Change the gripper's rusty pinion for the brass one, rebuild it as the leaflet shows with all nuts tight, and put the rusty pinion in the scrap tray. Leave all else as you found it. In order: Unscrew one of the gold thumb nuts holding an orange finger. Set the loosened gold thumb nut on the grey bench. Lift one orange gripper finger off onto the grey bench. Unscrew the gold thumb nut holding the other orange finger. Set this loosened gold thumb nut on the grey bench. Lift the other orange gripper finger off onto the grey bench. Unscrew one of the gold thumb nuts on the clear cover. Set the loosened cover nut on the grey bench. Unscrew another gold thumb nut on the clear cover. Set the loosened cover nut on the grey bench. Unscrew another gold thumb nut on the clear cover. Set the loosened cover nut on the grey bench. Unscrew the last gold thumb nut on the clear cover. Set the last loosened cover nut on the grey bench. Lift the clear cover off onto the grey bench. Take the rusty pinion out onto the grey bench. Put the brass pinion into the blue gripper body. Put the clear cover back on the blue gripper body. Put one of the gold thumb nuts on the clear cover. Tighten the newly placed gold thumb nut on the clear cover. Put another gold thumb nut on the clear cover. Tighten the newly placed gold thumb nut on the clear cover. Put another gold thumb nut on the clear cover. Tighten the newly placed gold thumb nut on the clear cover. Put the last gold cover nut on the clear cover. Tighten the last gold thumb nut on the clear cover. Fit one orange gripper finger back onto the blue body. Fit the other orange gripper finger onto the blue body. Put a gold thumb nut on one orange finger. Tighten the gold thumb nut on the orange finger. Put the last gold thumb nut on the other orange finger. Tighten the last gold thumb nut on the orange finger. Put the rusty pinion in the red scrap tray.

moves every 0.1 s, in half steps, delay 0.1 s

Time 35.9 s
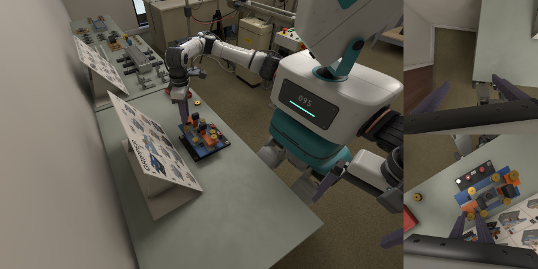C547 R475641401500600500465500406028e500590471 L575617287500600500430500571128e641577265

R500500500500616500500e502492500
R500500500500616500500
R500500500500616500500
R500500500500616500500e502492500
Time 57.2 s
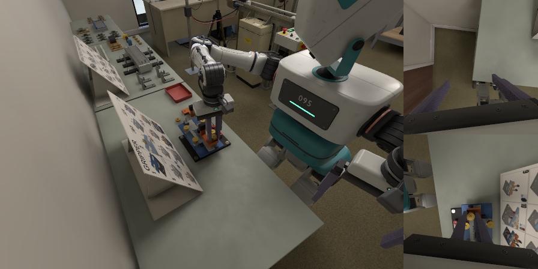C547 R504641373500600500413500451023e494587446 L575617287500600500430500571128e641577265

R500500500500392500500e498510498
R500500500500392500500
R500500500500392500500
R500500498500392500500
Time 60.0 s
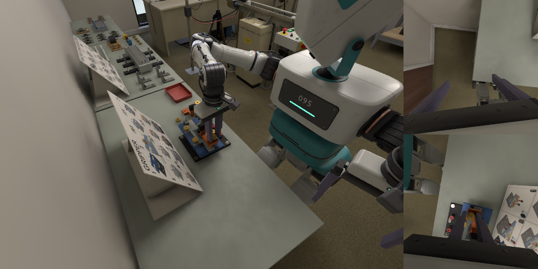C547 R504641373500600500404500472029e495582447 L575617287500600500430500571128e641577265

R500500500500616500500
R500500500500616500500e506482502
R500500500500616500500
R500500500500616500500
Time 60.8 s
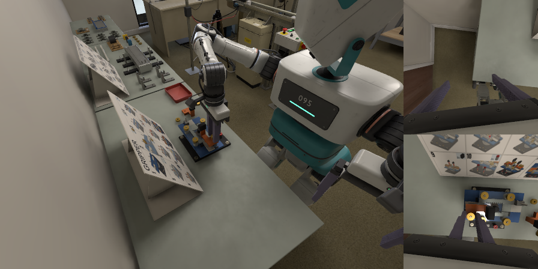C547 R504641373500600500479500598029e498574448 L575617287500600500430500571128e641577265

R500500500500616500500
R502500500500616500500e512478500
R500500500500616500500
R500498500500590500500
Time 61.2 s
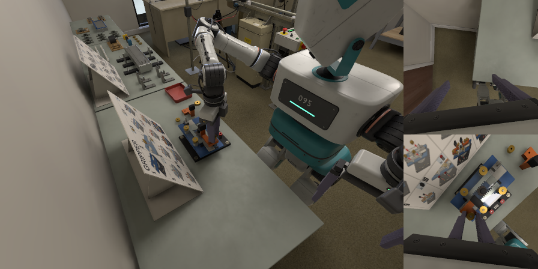C547 R505641373500600500568500573029e501570448 L575617287500600500430500571128e641577265

R500500500500544500500
hold
hold
R500500500
R500500500498498500471
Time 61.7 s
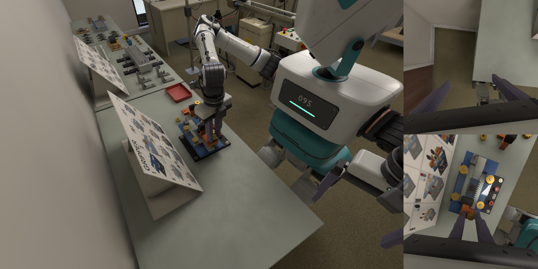C547 R505641373500600500576500565029e501569448 L575617287500600500430500571128e641577265

hold
R500500500500500500500
hold
hold
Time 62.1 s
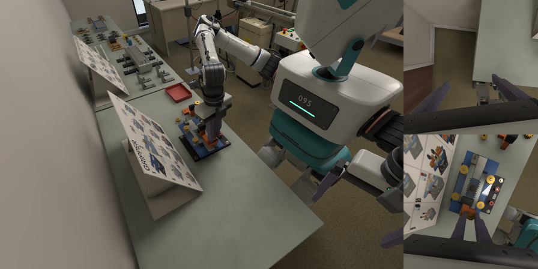C547 R505641373500600500576500565021e501569448 L575617287500600500430500571128e641577265

hold
R500500500500476500500
R500500500500432500500e496508500
R500500500500402500500
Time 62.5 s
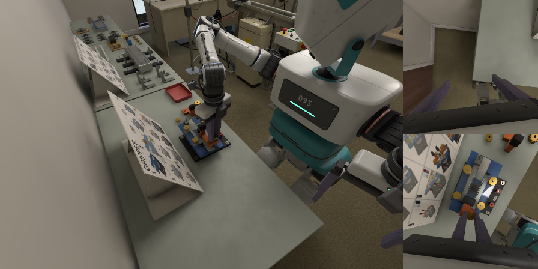C547 R505641373500600500558500581021e501570448 L575617287500600500430500571128e641577265

R500500500500392500500
R500500500500392500500e490518498
R500500500500392502500
R500500500500392502500
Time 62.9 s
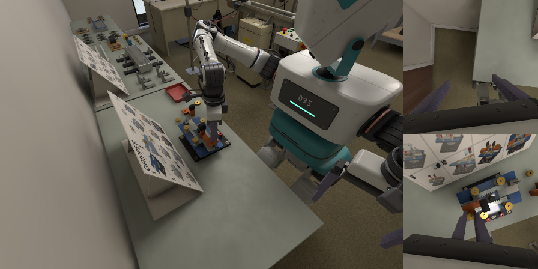C547 R505641373500600500480500598021e498574448 L575617287500600500430500571128e641577265

R498500500500392500500
R498500500500392500500e494516498
R500500500500392500500
R500500500500392502500
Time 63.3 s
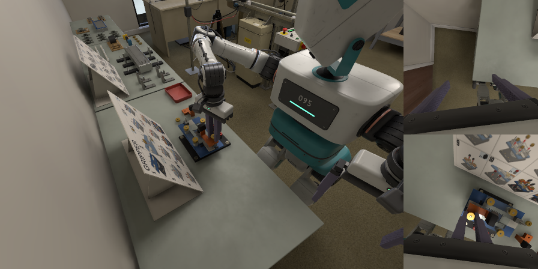C547 R504641373500600500410500544021e497579448 L575617287500600500430500571128e641577265

R500500498500392500500e494514498
R500500498500392500500
R500500498500392500500
R500500500498392500500e496514500
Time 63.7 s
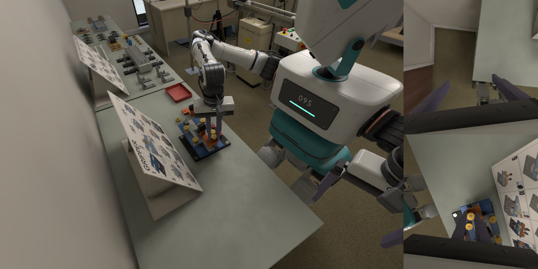C547 R504641373500600500404500474021e495583447 L575617287500600500430500571128e641577265

R500500500498392500500
R500500500500392500500
R500500500500392500500e496514498
R500500500498392500500
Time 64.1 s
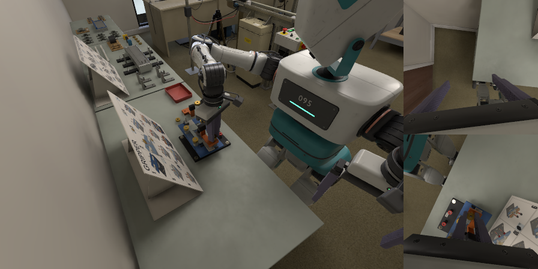C547 R504641373500600500453500412021e494586446 L575617287500600500430500571128e641577265

R500500500500392500500
R500500500500392500500e496512498
R500500500498392500500
R500500500500392500500
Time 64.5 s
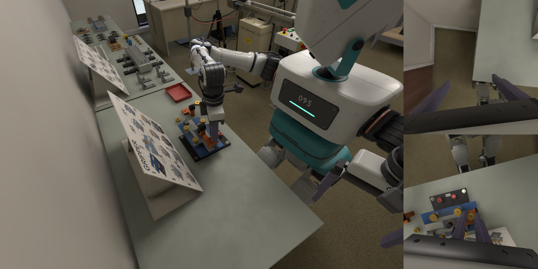C547 R504641373500600500533500406021e493589446 L575617287500600500430500571128e641577265

R500500500500392500500e498510498
R500500500500392500500
R500500500500392500500
R500500500500418500510
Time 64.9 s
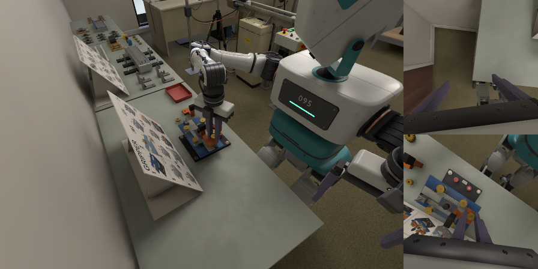C547 R504641373500600500594500467021e493592445 L575617287500600500430500571128e641577265

R500500500500460500507
hold
hold
hold
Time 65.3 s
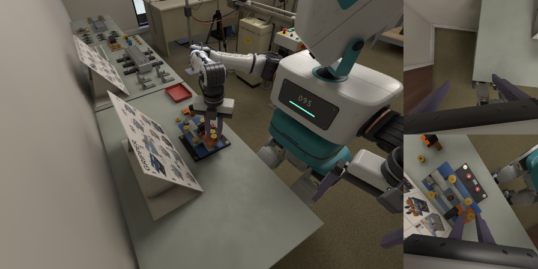C547 R504641373500600500597500476028e493593445 L575617287500600500430500571128e641577265

hold
R500500500500528500500e502490504
R500500500500574500500
R500500500498606500500
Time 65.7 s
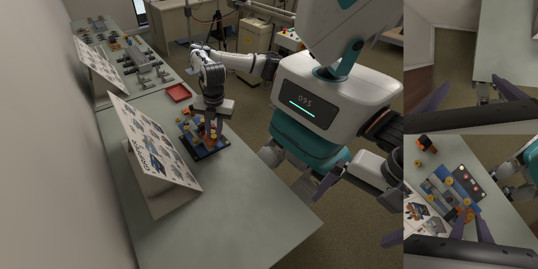C547 R504641373500600500588500452028e493591445 L575617287500600500430500571128e641577265

R500500500498616500500e504486506
R500500500500618500500
R500498500500618500500
R500500500500618500500e504482504
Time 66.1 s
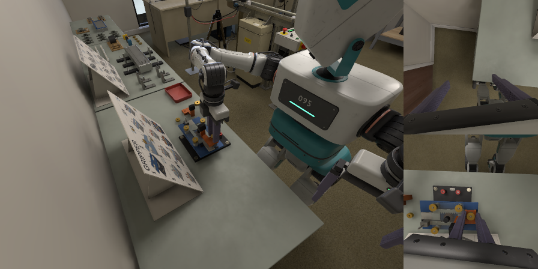C547 R504641373500600500518500402028e494589446 L575617287500600500430500571128e641577265

R500500500500618500500
R500500500500618500500
R500500500500616498500e506482504
R500500500500616498500
